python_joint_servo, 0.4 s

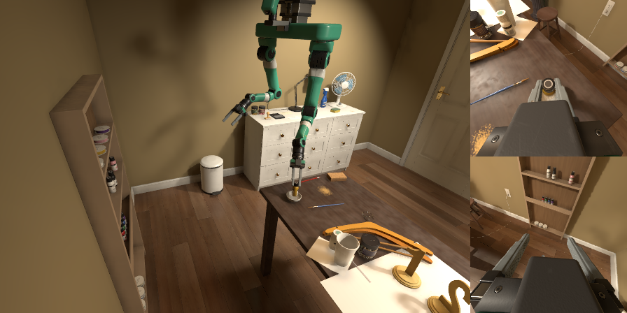R joints 7 -29 126 9 -40 -11, 325 -215 1054, 84 0 -54, 0 -100 0, 80. L joints 21 -1 65 -32 -23 42, 343 387 865, 56 44 -70, 62 -79 0, 24. Torso joints 557. Base. Camera 1335 957 1638, -59 -64 -48, -74 67 2
right.servo_j([0.125, -0.500, 2.191, 0.164, -0.705, -0.192])
right.gripper.move(0.080)
left.servo_j([0.372, -0.025, 1.140, -0.552, -0.401, 0.727])
left.gripper.move(0.024)
torso.move(0.557)
base.move(0.000, 0.000, 0.000)

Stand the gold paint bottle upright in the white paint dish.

right.servo_j([0.124, -0.499, 2.190, 0.162, -0.704, -0.191])
left.servo_j([0.369, 0.051, 0.918, -0.803, -0.290, 0.995])
left.gripper.move(0.000)
